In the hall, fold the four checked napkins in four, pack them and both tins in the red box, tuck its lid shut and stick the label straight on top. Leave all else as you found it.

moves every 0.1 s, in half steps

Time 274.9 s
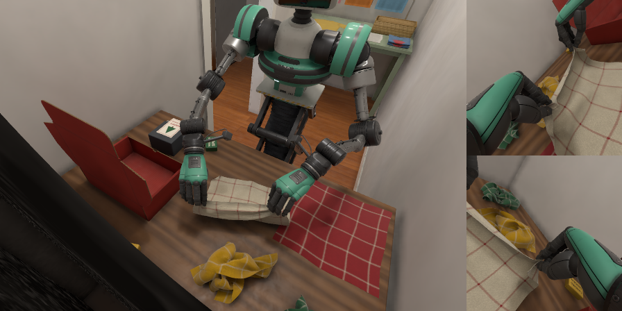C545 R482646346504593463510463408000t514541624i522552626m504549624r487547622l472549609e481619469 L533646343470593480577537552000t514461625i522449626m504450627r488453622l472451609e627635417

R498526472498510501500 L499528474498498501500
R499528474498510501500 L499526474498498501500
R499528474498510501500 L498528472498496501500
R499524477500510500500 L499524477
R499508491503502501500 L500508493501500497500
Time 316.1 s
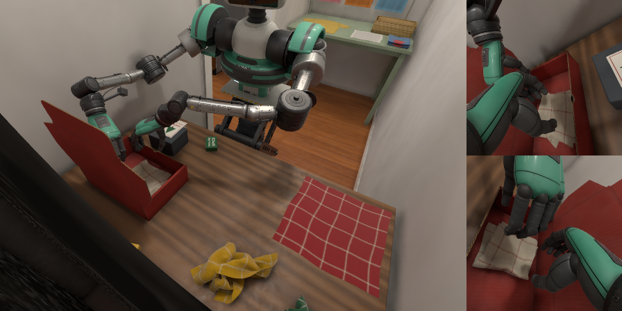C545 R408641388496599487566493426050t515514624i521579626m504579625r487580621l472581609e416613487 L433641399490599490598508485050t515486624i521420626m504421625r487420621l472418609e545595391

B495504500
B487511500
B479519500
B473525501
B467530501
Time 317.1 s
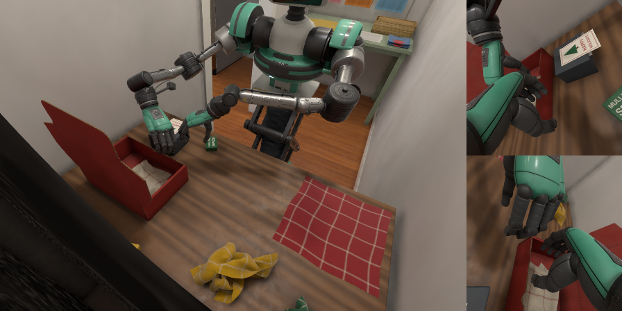C545 R448640401496599487567493426050t515514624i521579626m504579625r487580621l472581609e454613499 L474641412490599490599509485050t515486624i521420626m504421625r487420621l472418609e583595404

B471526501
B478520501
B486513500
B494506500
hold
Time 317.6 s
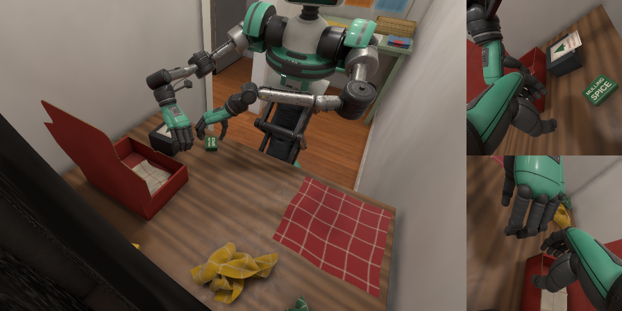C545 R460640404495599487567493426050t515514624i521579626m504579625r487580621l472581609e467613503 L485641415490599490599509485050t515486624i521420626m504421625r487420621l472418609e597595408

hold
hold
hold
hold
Le500528507
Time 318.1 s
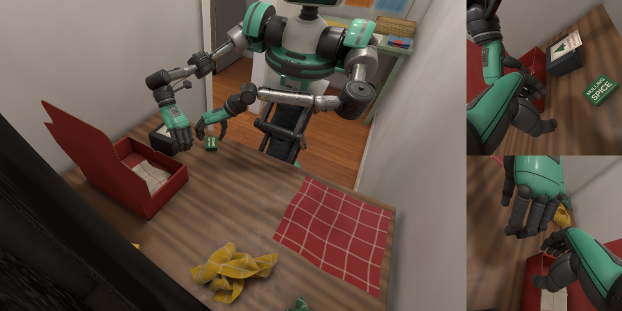C545 R459640404496599487567493426050t515514624i521579626m504579625r487580621l472581609e467613503 L485641415490599490599508485050t515486624i521420626m504421625r487420621l472418609e597595408

Le497560517
Le494574526
L500500500e489574534
Le487570541
L503502501e483566546
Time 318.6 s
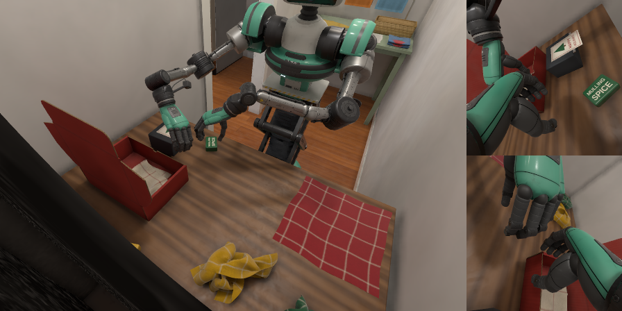C545 R459641404496599487567493426050t515514624i521579626m504579625r487580621l472581609e467613503 L484641415490599490598509485050t515486624i521420626m504421625r487420621l472418609e595612415

Le479562551
Le474558554
Le470552559
L500500500e466546564
Le467536561
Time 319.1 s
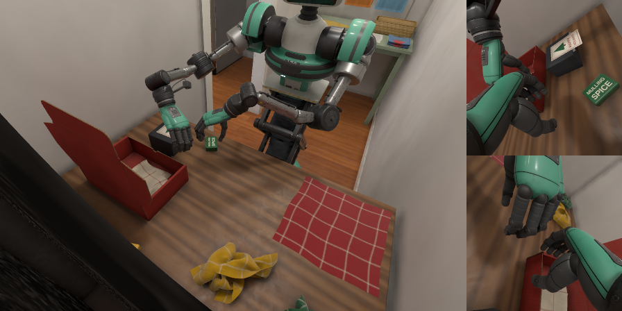C545 R459641404496599487567493426050t515514624i521579626m504579625r487580621l472581609e467613503 L484641415490599491598509485050t515486624i521420626m504421625r487420621l472418609e588627430

hold
hold
R500500500
hold
hold
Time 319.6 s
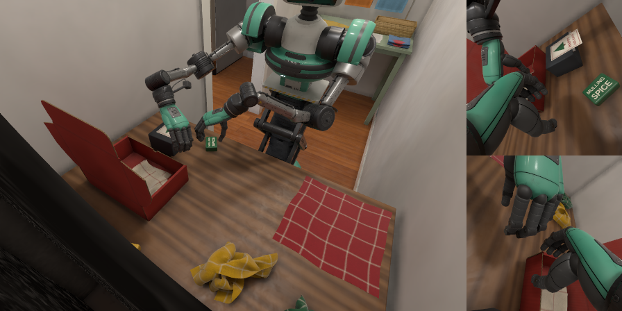C545 R459641404496599487567493426050t515514624i521579626m504579625r487580621l472581609e467613503 L484641415490599490598509485050t515486624i521420626m504421625r487420621l472418609e586629434

L530502480502486499500t500505500i500495500m500495500r500495500l500495500e527506486
L559506459506474498500t500511500i500490500m500489500r500489500l501492500e559510466
L574508449507470500500t500515500i500485500m500485500r500485500l501490498e577506457
L574508449507470500500t500517500i500484500m500483500r500484500l500489496e579498456
L571506449506468498500t500517498i500488499m500484500r500487500l500488495e574496464
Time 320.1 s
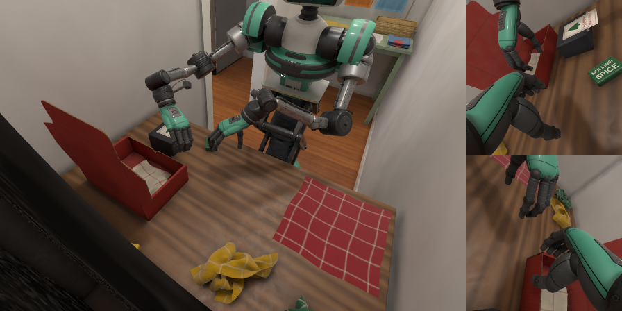C545 R459641404496599487567493426050t515514624i521579626m504579625r487580621l472581609e467613503 L500643404492599493599508509089t515505625i521401626m504402625r487401622l473404607e600630427

L571506451506470498500i500493499l499489495e563502479
L571506451506470498500t500505499i500495499r500494500
L573508450508470497500
L571508449508470497500
L571510449506470498500
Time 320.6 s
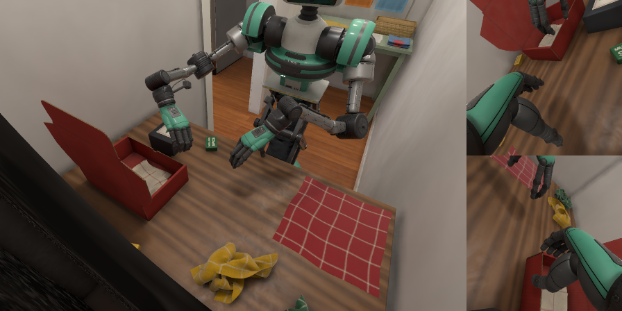C545 R459641404496599487567493426050t515514624i521579626m504579625r487580621l472581609e467613503 L519645391495600497593506536096t515512623i521395624m504394625r487393622l472396603e616632424

L574518449503472498500
L577524450502474499500i500499500
L577528450501476497500
L577530450502476496500
L577530450502476496500
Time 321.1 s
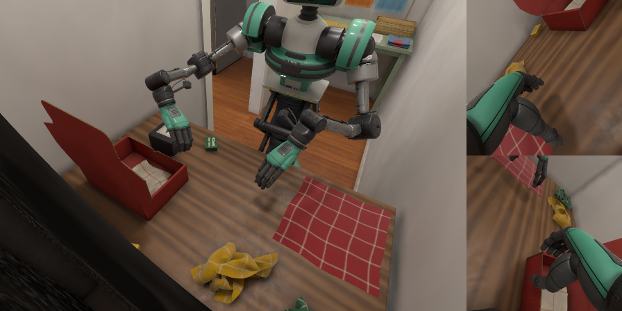C545 R459641404496599487567493426050t515514624i521579626m504579625r487580621l472581609e467613503 L539652377497600499582503557096t515512623i521394624m504394625r487393622l472396603e630634426

L577530450501476497500
L577530450501478497500
L577530450502478499500
L577530450502476499500
L570528454501478497500
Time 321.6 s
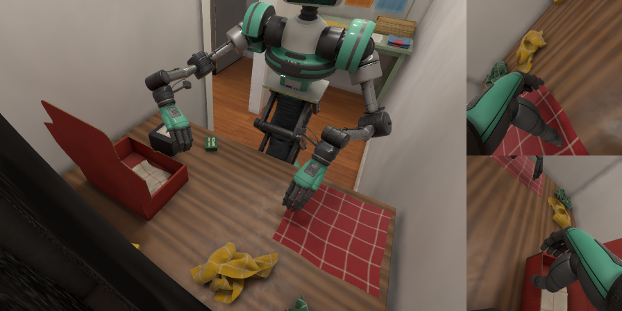C545 R459641404496599487567493426050t515514624i521579626m504579625r487580621l472581609e467613503 L560660364499600499568501573096t515512623i521394624m504394625r487393622l472396603e642634430

L546518471501486497500
hold
hold
hold
L500498500
hold
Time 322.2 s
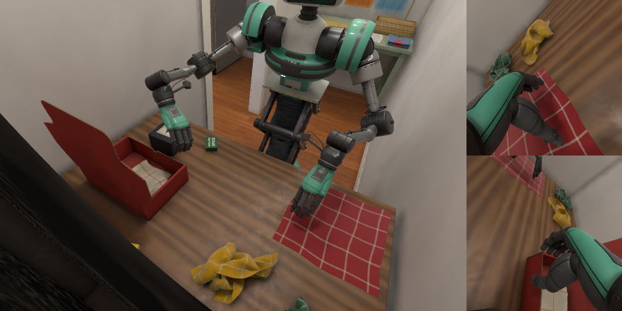C545 R459641404496599487567493426050t515514624i521579626m504579625r487580621l472581609e467613503 L563661362500600500565500576096t515512623i521394624m504394625r487393622l472396603e645633430

L499498498
hold
hold
hold
L500514500
L502528499
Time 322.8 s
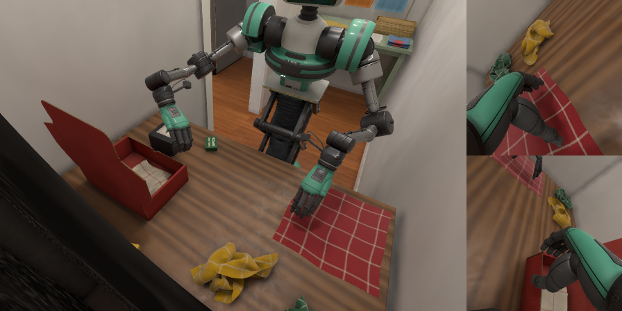C545 R459641404496599487567493426050t515514624i521579626m504579625r487580621l472581609e467613503 L563662361500600499565501576096t515512623i521394624m504394625r487393622l472396603e644634430

L502534499
L499532498
L500526500
L500520500
L500514500
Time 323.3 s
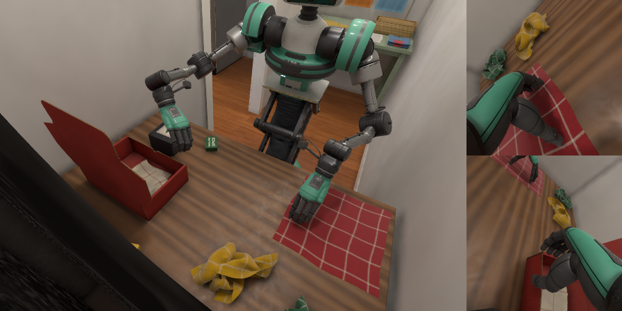C545 R459641404496599487567493426050t515514624i521579626m504579625r487580621l472581609e467613503 L563670361500600500565500576096t515512623i521394624m504394625r487393622l472396603e644635432

L497512502
L479508512
L461504524
L452498528
L450498530m501499500
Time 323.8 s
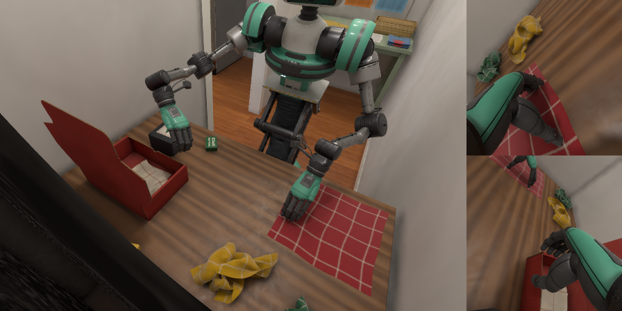C545 R459641404496599487567493426050t515514624i521579626m504579625r487580621l472581609e467613503 L556672365500600500565501576096t515512623i521394624m503394625r487393622l472396603e640637433

L450500530
L450500530
L450500530
L451500531
L451500531
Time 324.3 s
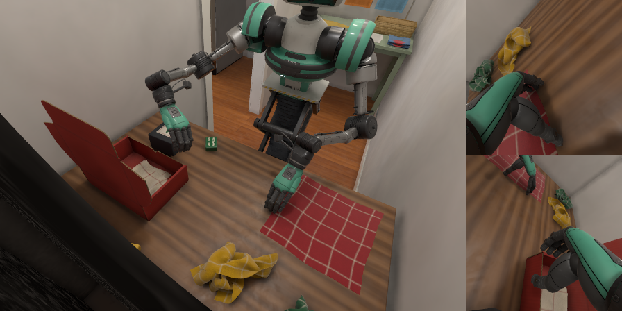C545 R459641404496599487567493426050t515514624i521579626m504579625r487580621l472581609e467613503 L543672373500600500565500576096t515512623i521394624m504393625r487393622l472396603e631640434

L450498530
L452498528
L450500530
L452500528
L450500530
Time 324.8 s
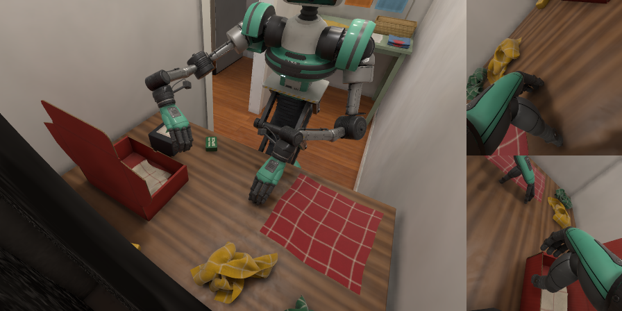C545 R459641404496599487567493426050t515514624i521579626m504579625r487580621l472581609e467613503 L530672380500600499565501576096t515512623i521394624m504393625r487393622l472396603e621641435

L451500531
L451500531
L450500530
L450500530e468490493
L450500530e473482482
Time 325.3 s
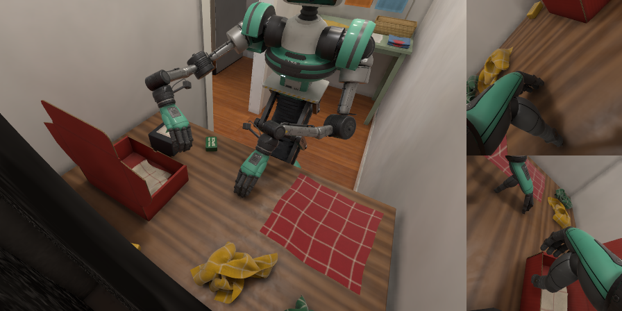C545 R459641404496599487567493426050t515514624i521579626m504579625r487580621l472581609e467613503 L517672388500600499565501576096t515512623i521394624m504393625r487393622l472396603e612641436

L452498528m500501500e472480480
L450498530e470482484
L452500528e464486493
L452500528
L454500529
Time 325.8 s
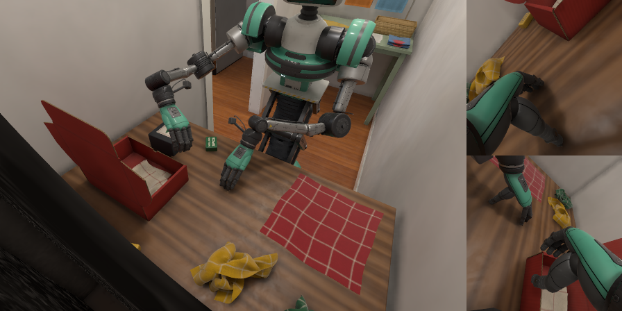C545 R459641404496599487567493426050t515514624i521579626m504579625r487580621l472581609e467613503 L504672396500600499565501576096t515512623i521394624m504394625r487393622l472396603e603637433

L472500519
L490500507
hold
Lm500499500
hold
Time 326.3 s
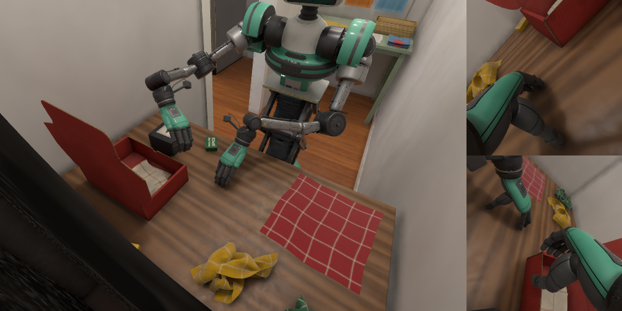C545 R459641404496599487567493426050t515514624i521579626m504579625r487580621l472581609e467613503 L500672398500600499565501576096t515512623i521394624m504394625r487393622l472396603e599636434

hold
hold
L500502500
Lm499500501
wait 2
L500492500t500495502i500510502m500506500r500505500l500504502
L500482500t500489501i500515501m500511499r500511500l500509504
L500474500t500487501i500514500m500511499r500511500l500510505
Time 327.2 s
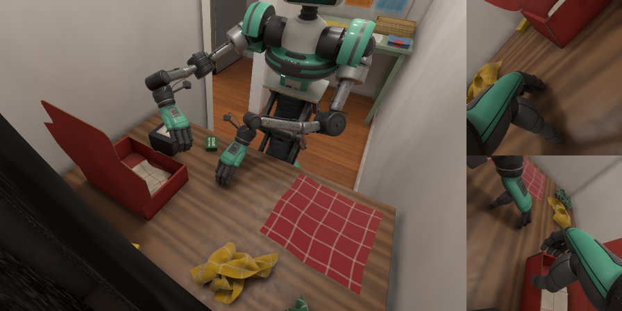C545 R459641404496599487567493426050t515514624i521579626m504579625r487580621l472581609e467613503 L500670398500600499565501576091t515508624i521404626m504400625r487399622l473403606e599636434

L503472498500502500500t500489501i500510500m500511500r500511500l500510503
L515468483501512502500t500494499i500511500m500513500r500511500
L531466464499526503500t500495498i500505500m500512500r500511500l500505500e542484462
L540466456498532504500t500492499i500504500m500505500r500505500l500505500e555480453
L542466455498534504500t500498500i500501500r500505500
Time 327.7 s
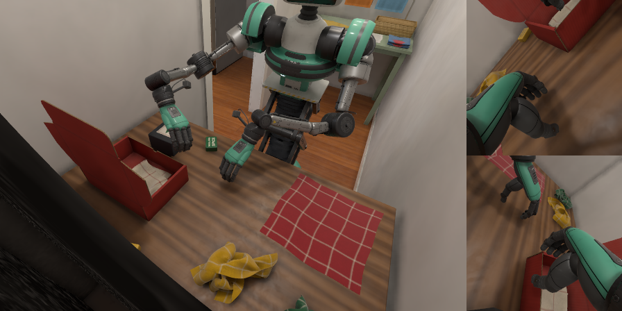C545 R459641404496599487567493426050t515514624i521579626m504579625r487580621l472581609e467613503 L505662392498600499576502565060t515493624i521418625m504417625r487416622l473415609e606633427

L540466456498534504500t501492500i500507500m500503500
L540464456498534504500t500498500i500501500m500502500r500502500
L540464456498532504500t500498500i500501500m500501500r500501500
L539466454498532504500t500499500i500498500m500501500
L539468454498532504500
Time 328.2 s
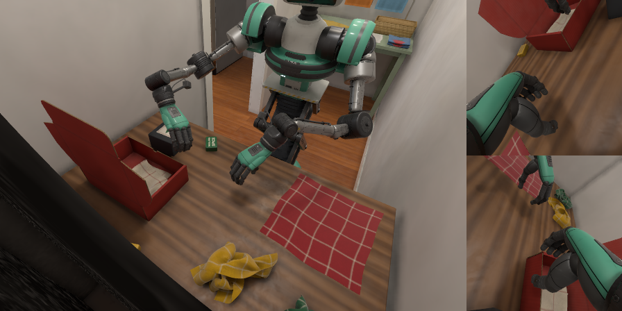C545 R459641404496599487567493426050t515514624i521579626m504579625r487580621l472581609e467613503 L515654380494600497592506539054t515488624i521421626m504419625r487419622l473417609e617628420

L537468458498530504500
L524480474499520503500
L510492490
hold
hold
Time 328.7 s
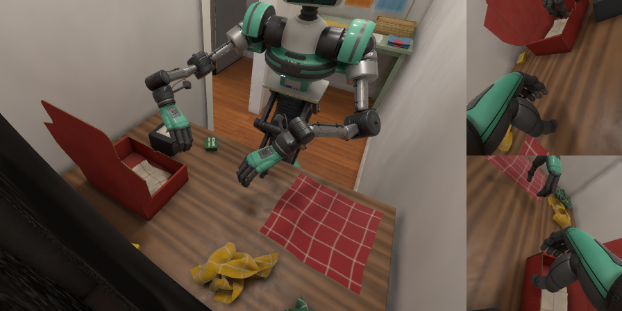C545 R459641404496599487567493426050t515514624i521579626m504579625r487580621l472581609e467613503 L521649374491600498596509525053t515487624i521420625m504420625r487419622l473417609e620625417

L525512495501486497500t500502500i500497500m500497500r500497500l500497500
L553524488502472496500t500508500i500491500m500491500r500492500l500494500
L566528484502466496500t500513500i500486500m500487500r500487500l500490499
L565526485502468496500t500517500i500485500m500484500r500486499l500489497
L565528485502468496500t500513500m500487500r500488499l500490496
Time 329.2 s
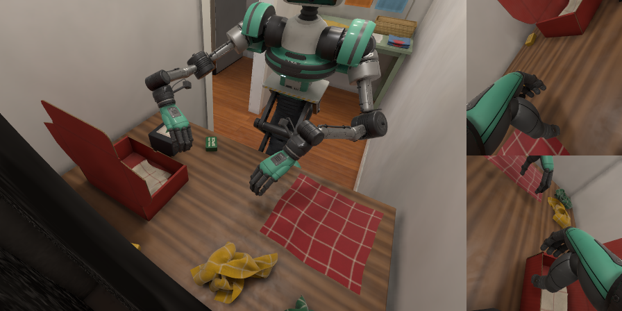C545 R459641404496599487567493426050t515514624i521579626m504579625r487580621l472581609e467613503 L533655372495600498589506545080t515501625i521405626m504406625r487406622l473406608e630627420

L564528483502466496500i500494500r500492500l499492496
L564528483502466496500i500497500
L563526486502468496500
L565528485504468495500
L560528485504470495500
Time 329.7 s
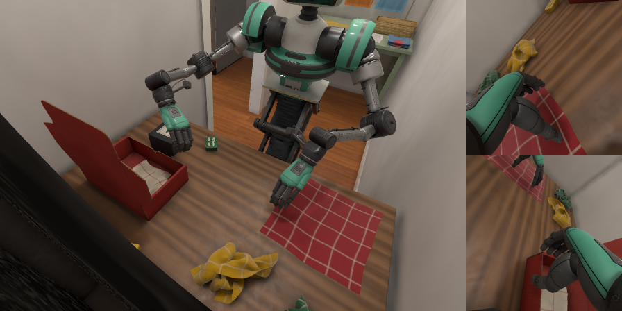C545 R459641404496599487567493426050t515514624i521579626m504579625r487580621l472581609e467613503 L550662367499600499571502570094t515508624i521399626m504398625r487398622l472402605e641630425

L536528492501480497500
L512528497
L500528500
L500526500
L500520500
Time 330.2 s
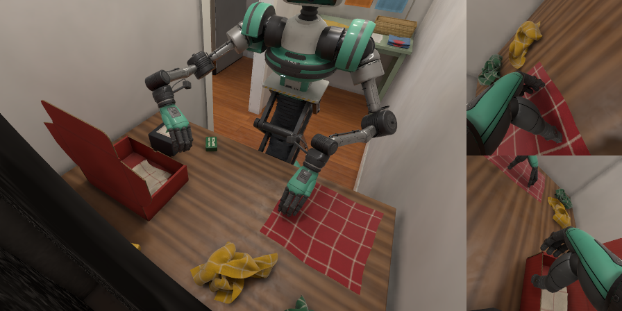C545 R459641404496599487567493426050t515514624i521579626m504579625r487580621l472581609e467613503 L555669366500600499565501576094t515508624i521399626m504398625r487398622l472402605e644631427

L500516500
L501512502
L500510500
L500506500
hold
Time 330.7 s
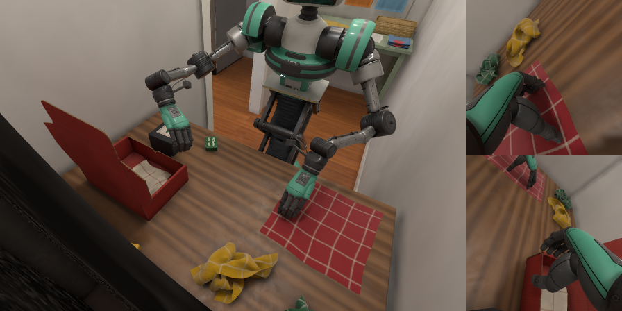C545 R459641404496599487567493426050t515514624i521579626m504579625r487580621l472581609e467613503 L555672366500600499565501576095t515508624i521399626m504398625r487398622l472402605e643632428

hold
L484506511m501500500
L466506521
L456506528
L456506528
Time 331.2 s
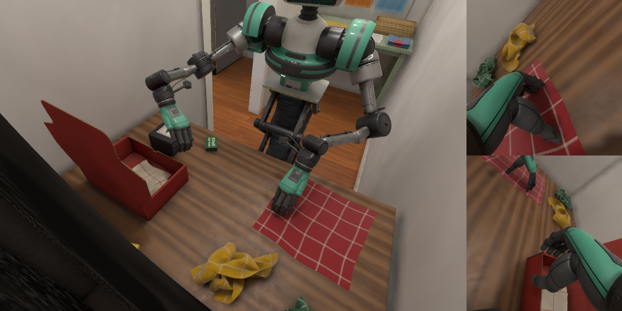C545 R459641404496599487567493426050t515514624i521579626m504579625r487580621l472581609e467613503 L548672370500600499565501576095t513509624i521399626m504398625r487398622l472402605e640633428

L454506529
L456506528t503499501
L456508528
L456508528
L456508528t504498501
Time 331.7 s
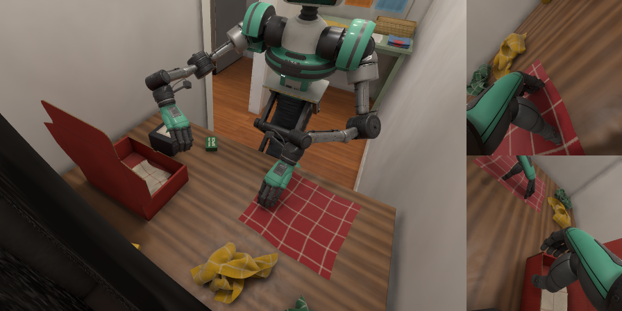C545 R459641404496599487567493426050t515514624i521579626m504579625r487580621l472581609e467613503 L537672376500600499565501576096t513509624i521399626m504399625r487398622l472402605e631636429

L456508528m500499500
L456508528
L458508527t504497501e471502500
L474508518m500499500e483500500
Lt505497501
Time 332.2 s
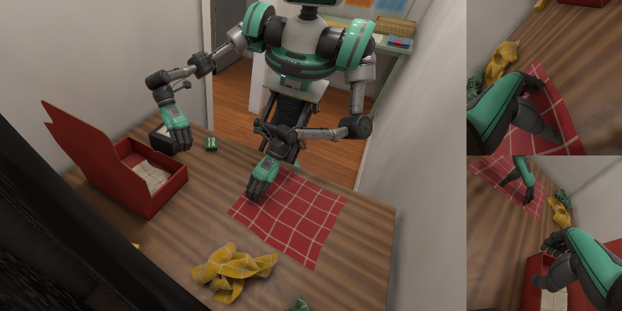C545 R459641404496599487567493426050t515514624i521579626m504579625r487580621l472581609e467613503 L528672382500600499565501576095t514509624i521399626m504398625r487398622l472402605e623637429

hold
hold
L482508512501498502500
L463510523501496502500m501499501
L453510527500496500500
L454510529500496500500t503497501
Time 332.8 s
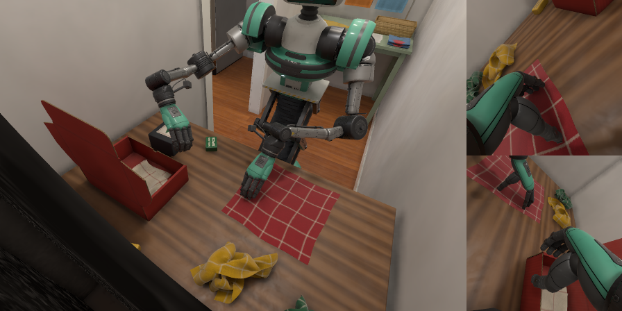C545 R459641404496599487567493426050t515514624i521579626m504579625r487580621l472581609e467613503 L522672385500600499563501577095t516508624i521399626m504397625r487398622l472402605e618638430

L454510529500494500500
L454510529502494499500m501500500
L454510529502496499500
L456510528500496500500m501501500
L455510526500494500500
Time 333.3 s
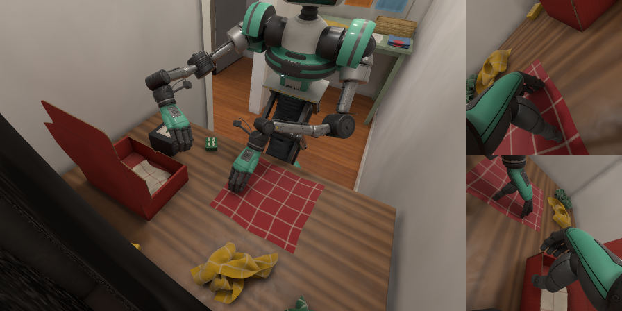C545 R459641404496599487567493426050t515514624i521579626m504579625r487580621l472581609e467613503 L510672392500600499560501580095t515507624i521399626m504397625r487398622l472402605e607638433

L455510526t503499500m500501500
L454512529500496500500
L458510527500496500500
L474510518t502498501m500501501
hold
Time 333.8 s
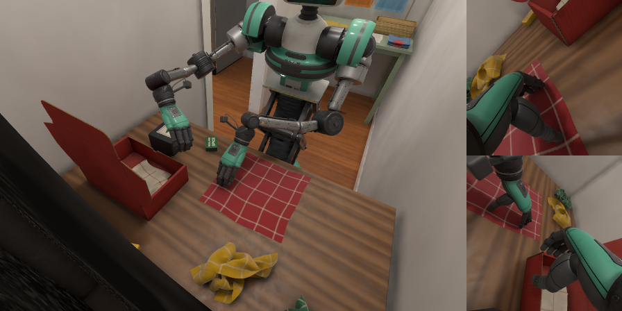C545 R459641404496599487567493426050t515514624i521579626m504579625r487580621l472581609e467613503 L500672397500600499557501582095t515508624i521399626m504398625r487398622l472401605e597636435

L499510503i500499500m501501501
hold
Rt500499500i500501500m500501500r500501500l501502500 Lt502497500i500503500m501503500r500502500l500504502
L499504503t500492500i500509500m500508500r500508500l500509504
Rl500501500 L499496503t500488500i500508499m500512500r500512500l500511503
